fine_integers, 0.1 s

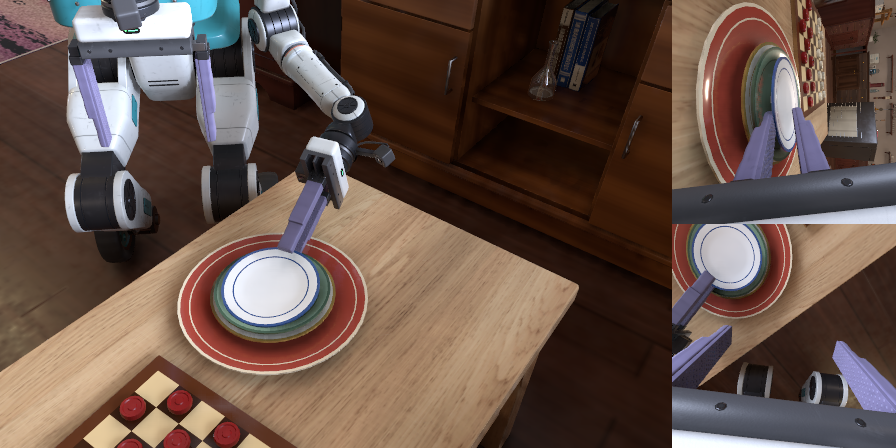R 435 71 678, 0 0 -100, 0 -100 0, 128. L 480 238 491, 81 -46 -37, 32 -19 93, 22. Camera 1153 229 1115, -75 9 -65, 11 99 1
43461,7116,67817,-31415,12,-2,12800,47960,23787,49063,17438,10030,6872,2209

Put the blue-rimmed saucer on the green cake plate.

43458,7116,67819,-31414,11,-1,12800,47930,23778,49067,17424,10024,6875,2200
